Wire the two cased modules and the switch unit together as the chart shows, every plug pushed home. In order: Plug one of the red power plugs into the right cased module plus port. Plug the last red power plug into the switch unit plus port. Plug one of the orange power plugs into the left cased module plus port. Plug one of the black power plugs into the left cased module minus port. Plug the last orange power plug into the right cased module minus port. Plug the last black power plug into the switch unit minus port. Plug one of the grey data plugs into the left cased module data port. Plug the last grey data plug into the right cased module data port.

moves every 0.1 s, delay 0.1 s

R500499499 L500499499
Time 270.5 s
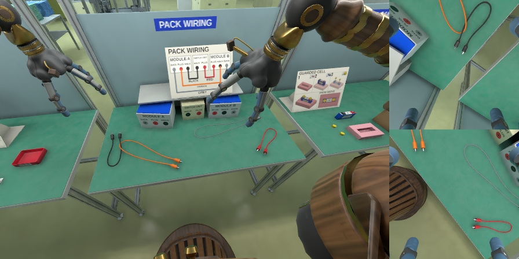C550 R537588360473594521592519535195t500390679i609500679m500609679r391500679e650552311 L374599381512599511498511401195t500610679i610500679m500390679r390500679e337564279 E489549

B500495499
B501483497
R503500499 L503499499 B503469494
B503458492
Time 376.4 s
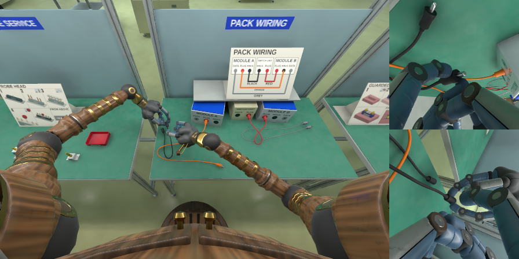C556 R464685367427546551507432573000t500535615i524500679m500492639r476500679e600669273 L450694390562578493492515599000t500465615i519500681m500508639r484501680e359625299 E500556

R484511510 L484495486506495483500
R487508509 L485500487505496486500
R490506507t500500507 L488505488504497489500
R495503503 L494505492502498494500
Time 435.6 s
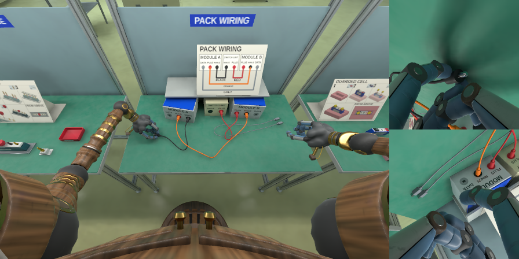C556 R633674359470569565470428563000t500535615i525500679m500492639r475500679e668546245 L431719383553584489417554516000t500465615i518501680m500508640r484500680e376652288 E500556

R460501497504495498500t500499506 L499473498489500504500t500501506
R453501496505494498500 L499476498484500505500t500501507
R449502496505494497500 L499479499482500506500i492499496
R447503497505495497500 L499479498482500507500
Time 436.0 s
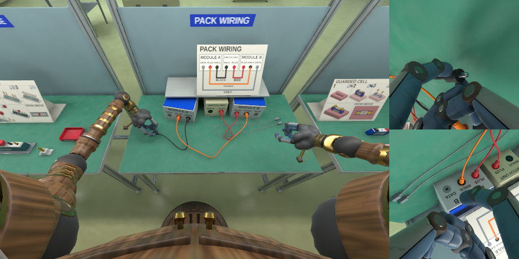C556 R615674359467566567464425556000t500535615i525500679m500492640r475500679e670559238 L431709382547584474413550505000t500465614i519502681m500508639r484500680e375645297 E500556

R446503497505494497500t500500507 L498479497482500507500e506472537
R447502496505494497500 L498481495482499506500i491499496r508501496e503466537
R446502496505494498500 L497481494482499506500e502462536
R446503496505494498500 L497482493482500506500e507464535
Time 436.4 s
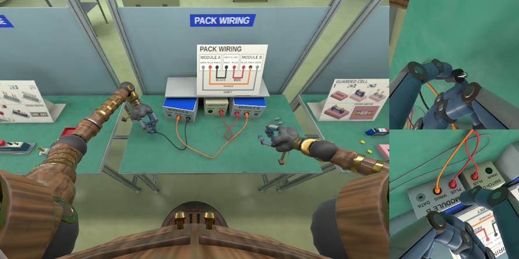C556 R591676357464563569455423546000t500535614i525500679m500492639r475500679e669581232 L430700380539578452409540492000t500465615i519502681m500508640r484500680e376633312 E500556

R447503496505494497500 L496483491482500506500e510467532
R447503497505494497500t500499506 L496485489483500506500e512471528
R447503497505494498500 L495492487485500506500e512479521
R447503497505494498500 L495498486488500504500e512488515
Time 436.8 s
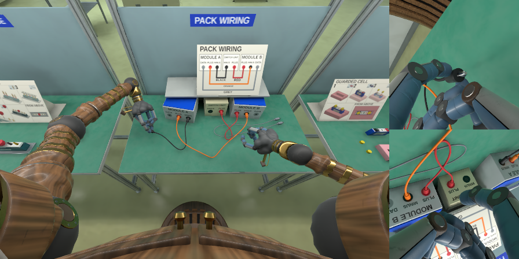C556 R565677356459558570448422534000t500535615i525500679m500492640r475500679e663607235 L428693374531565431405526482000t500465615i519501681m500508639r484501680e379617326 E500556

R446503497505494497500 L496500491493500502500e509495509
R446503497505494497500t500500507 Le506498505
R447504497506494497500
R447503497505494497500
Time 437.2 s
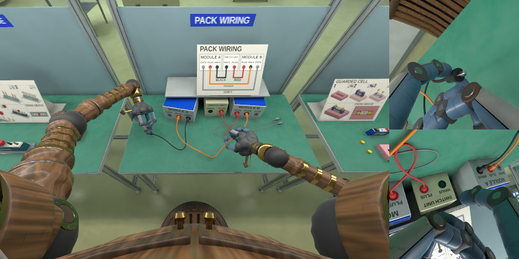C556 R541679356455555571441422523000t500535614i525500679m500492639r475500679e655626242 L428693372530562427405523480000t500465615i519501681m500508640r484502680e381615328 E500556

R448503498505494497500
R448504498505494498500
R447504498505494498500t500499506
R447504498505494497500
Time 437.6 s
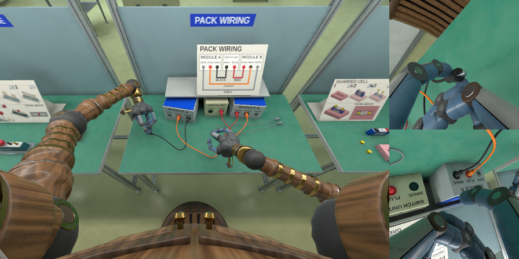C556 R518681355451551570437423511000t500535615i525500679m500492640r475500679e643642254 L428693372530562427405523480000t500465615i519501681m500508640r484502680e381615328 E500556

R448504498505493497500
R448504498505494497500
R449504499505494497500t500500507
R448503499505494498500e461525521
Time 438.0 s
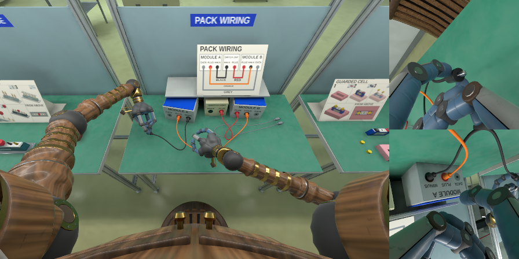C556 R497682355447549569433426501000t500535614i525500679m500492639r475500679e632651263 L428693372530562427405523480000t500465615i519501681m500508639r484502680e381615328 E500556

R448504500506494498500e459524518
R449505500506494497500e458522518
R449505501505494497500e458520517
R450505502505494498500t500499506e457518515
